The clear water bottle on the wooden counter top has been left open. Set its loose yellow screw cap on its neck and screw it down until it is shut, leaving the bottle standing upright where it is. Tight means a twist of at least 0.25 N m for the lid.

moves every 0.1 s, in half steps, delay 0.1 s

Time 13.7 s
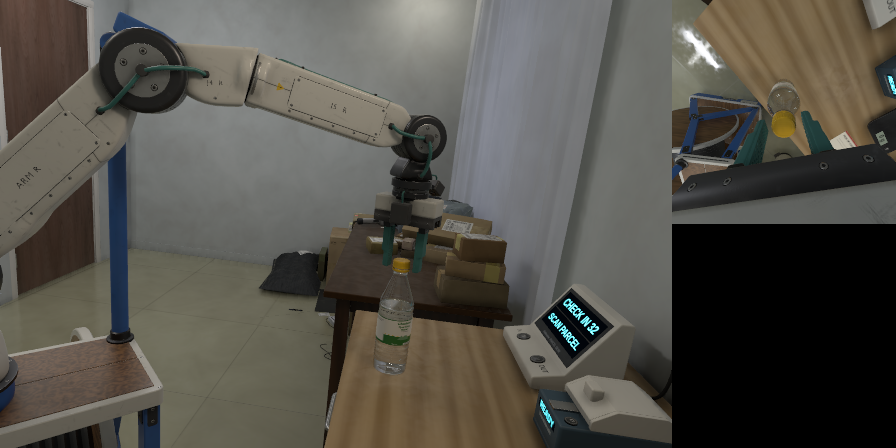C513 R535561448500600500586500449062

R498468498500500500533
R490444498
R478424496
R458422491
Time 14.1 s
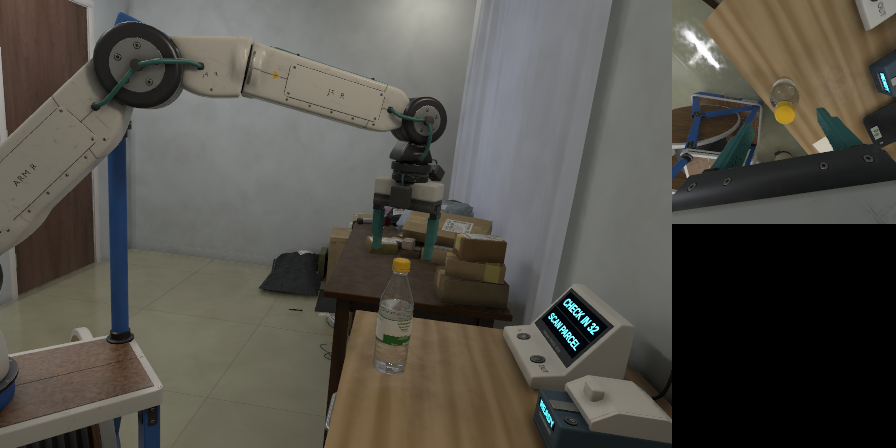C513 R533551448500600500586500449090

R444438487
R450460487
R466482491
R484494496
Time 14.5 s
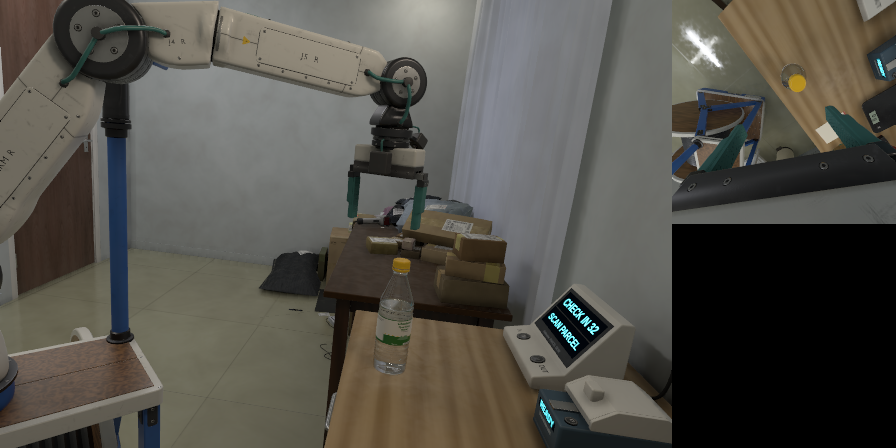C513 R523540445501600500586500449110

hold
hold
hold
hold
